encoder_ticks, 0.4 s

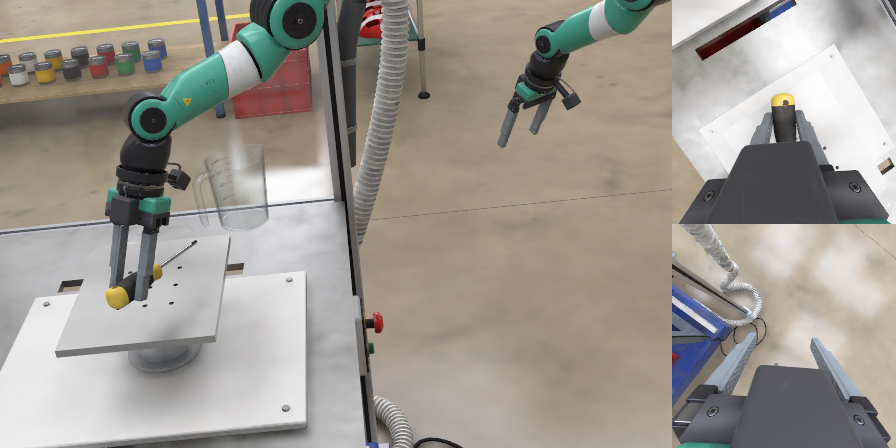R joints -1 -24 87 -1 -39 2, 193 -198 854, 39 0 -92, 0 -100 0, 80. L joints 83 37 38 -11 -54 44, 29 714 965, -11 37 -92, 86 50 10, 33. Torso joints 509. Base. Camera -1008 979 1609, 75 -44 -49, -55 -83 -10
2036,1770,3037,2040,1600,2066,80,2987,2469,2476,1922,1434,2544,33,509,0,0,2048

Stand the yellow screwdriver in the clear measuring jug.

2036,1770,3037,2040,1599,2066,80,2951,2433,2566,1865,1452,2590,0,509,0,0,2048
